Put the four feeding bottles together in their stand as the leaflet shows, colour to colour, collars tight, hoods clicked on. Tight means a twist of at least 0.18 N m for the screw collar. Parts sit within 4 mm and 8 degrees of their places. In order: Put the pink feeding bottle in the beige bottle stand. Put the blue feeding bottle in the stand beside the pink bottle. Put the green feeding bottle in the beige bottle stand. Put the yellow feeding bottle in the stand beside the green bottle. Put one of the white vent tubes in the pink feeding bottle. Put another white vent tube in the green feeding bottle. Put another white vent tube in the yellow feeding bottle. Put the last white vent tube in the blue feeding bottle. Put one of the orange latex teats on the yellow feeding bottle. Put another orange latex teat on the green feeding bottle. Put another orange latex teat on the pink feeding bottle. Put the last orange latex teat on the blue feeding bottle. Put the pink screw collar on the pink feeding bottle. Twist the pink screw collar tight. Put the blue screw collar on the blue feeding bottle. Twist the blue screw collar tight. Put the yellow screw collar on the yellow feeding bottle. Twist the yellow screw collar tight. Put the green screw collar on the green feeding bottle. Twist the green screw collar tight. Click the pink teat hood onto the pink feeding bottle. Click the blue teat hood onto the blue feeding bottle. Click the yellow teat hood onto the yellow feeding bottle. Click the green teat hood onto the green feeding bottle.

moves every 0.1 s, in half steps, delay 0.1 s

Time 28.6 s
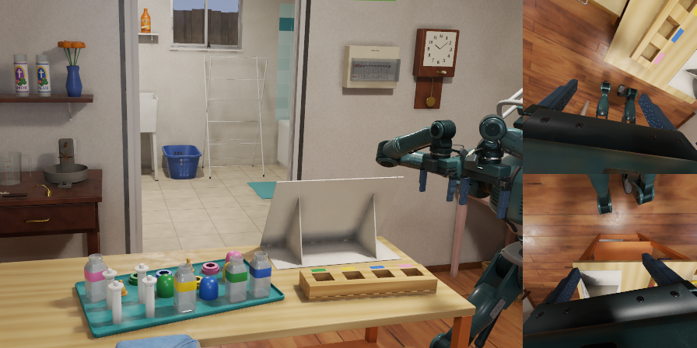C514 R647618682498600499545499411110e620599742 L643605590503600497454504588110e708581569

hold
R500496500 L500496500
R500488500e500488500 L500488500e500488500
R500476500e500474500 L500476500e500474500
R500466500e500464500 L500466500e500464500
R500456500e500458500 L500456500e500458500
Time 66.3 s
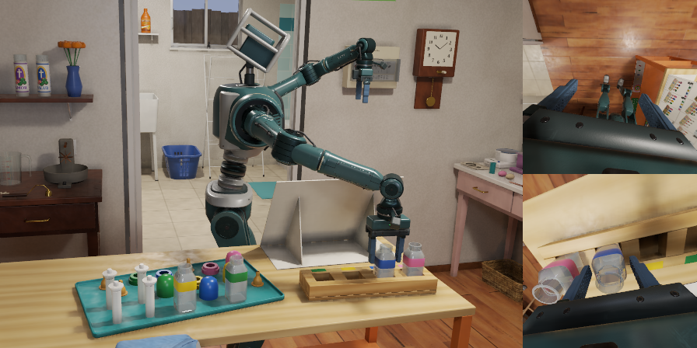C514 R590645604499600502402499482069e520573629 L604561808498600504505504400110e554537854

R493426498
R481420494
R444434486500498500500
R406450474500496500500
R381468468500494500500
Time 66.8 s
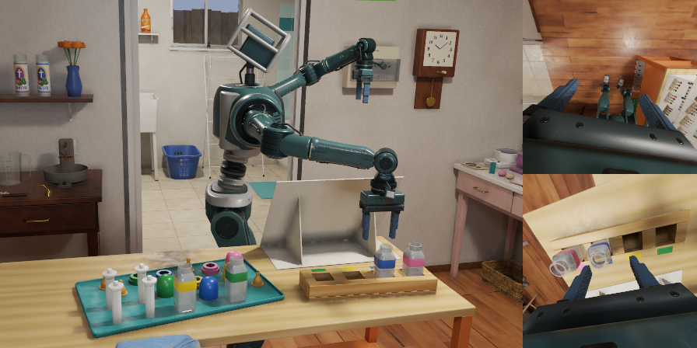C514 R582627602499600502402500481069e511569626 L605561808498600504505504400110e554537854

R367482466501492502500e381484499 Le502500499
R365492467503490501500
R366500468503488501500
R362506468501488502500e393488527
R364510469500490500500e399494533
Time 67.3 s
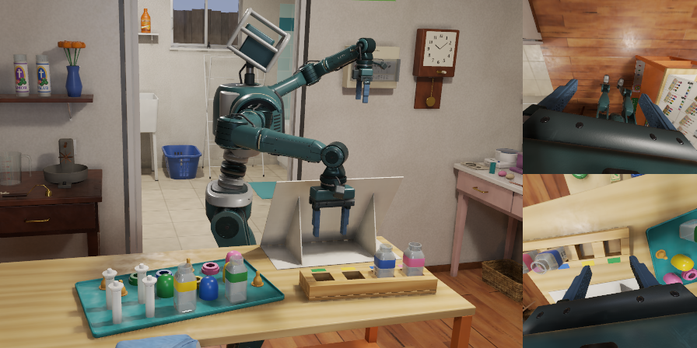C514 R545623593499600502404500472069e479563627 L604561808498600504505504400110e554538854

R366510468500490500500e408494539
R368508468501490502500e424494537
R368506468501490502500e433498538
R368508468500492500500e436500541
R382514471500494500500e452504534
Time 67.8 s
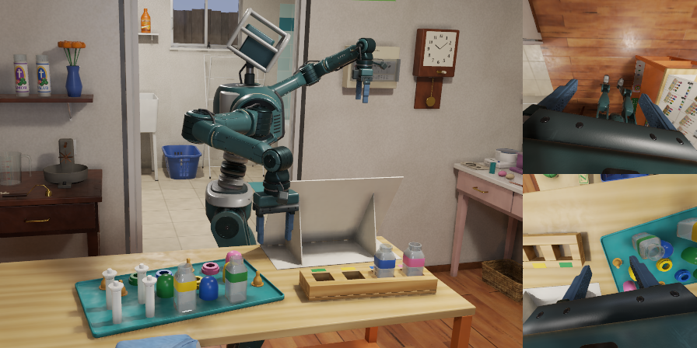C514 R508625585499600502407500463069e455562638 L604561808498600504505504400110e554538854

R401520477500494500500e465504527
R433524483e480510515
R462526488
R485518495
R495506498
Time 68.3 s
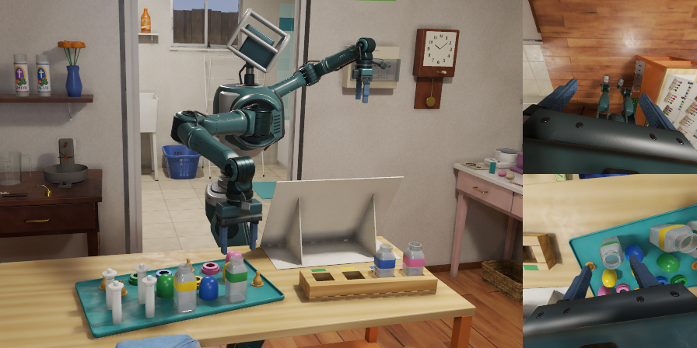C514 R489631580499600502408500460069e447564644 L604561808498600504505504400110e554538854

hold
hold
R501520502500496500500
R501540502500494500500
R500552500
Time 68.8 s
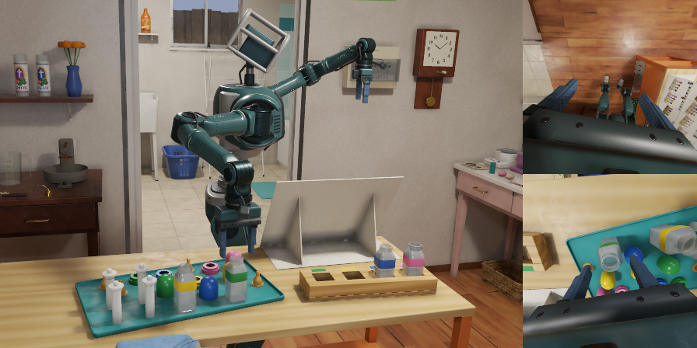C514 R488635581499600502409500458069e447565644 L604561808498600504505504400110e554538854

R500558500
R502548499e507524495
R500534500e505520496
R500518500e502510499
hold
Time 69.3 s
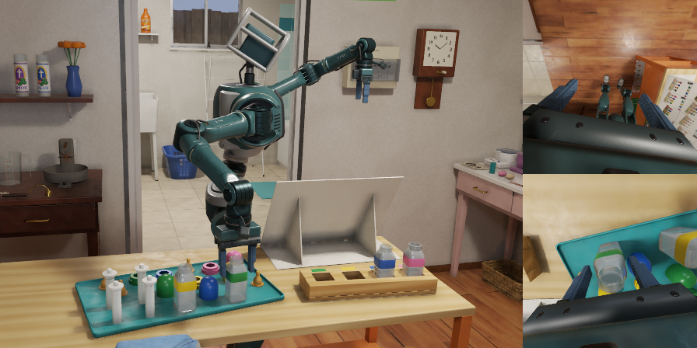C514 R488647581499600502409500458069e448570643 L604561808498600504505504400110e554537854

hold
R498500501500500500472
hold
hold
hold
hold
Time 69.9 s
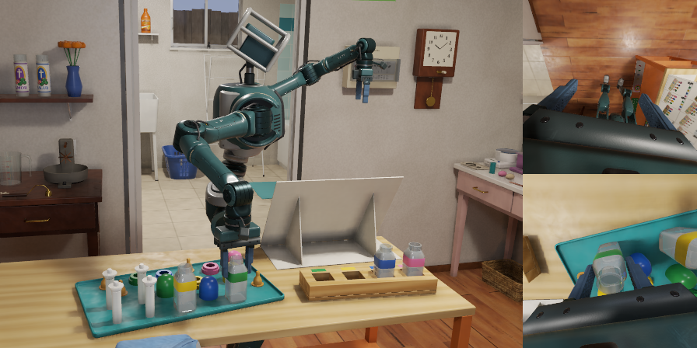C514 R488647581499600502409500458051e448571643 L604561808498600504505504400110e554537854

hold
hold
hold
R512476504
R529454509500502500500
R564444518501506502500
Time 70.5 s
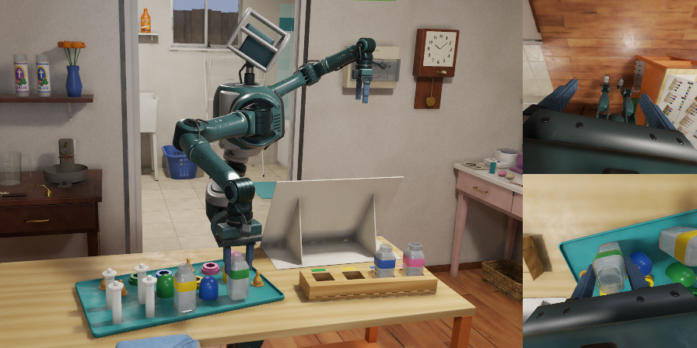C514 R490643581499600502409500458050e448570643 L604561808498600504505504400110e554537854

R598444527501512502500e527480480
R622454534500516500500e543490470
R631466535500518500500e555494464
R632478538500520500500e565498462
R631484541499520498500e572500462
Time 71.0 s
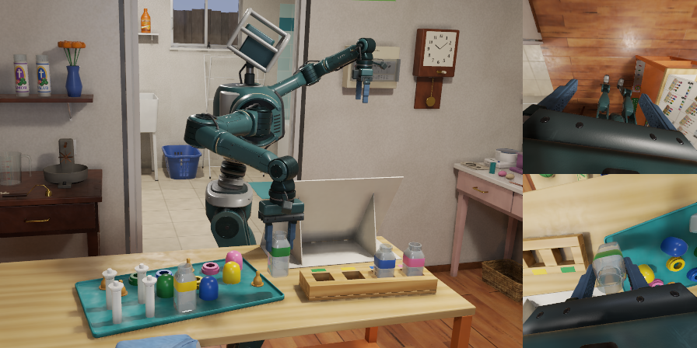C514 R520631589498600502404499471050e457565637 L604561808498600504505504400110e554538854

R619496537502516499500e574506468
R603506528502512499500e573504472
R570520518500508500500
R539522510
R516516503499502498500
